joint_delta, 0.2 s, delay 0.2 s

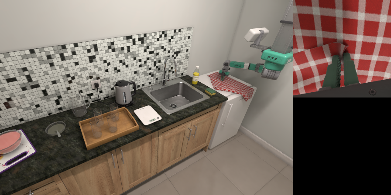R joints 61 74 -93 85 74 -85 97, 526 -165 864, 0 0 -100, -95 -31 0, 8. Torso joints 153. Base. Camera -566 1566 1837, 72 -41 -57, -50 -87 -1

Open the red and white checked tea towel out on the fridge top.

R484499504482500501497495 B500500500
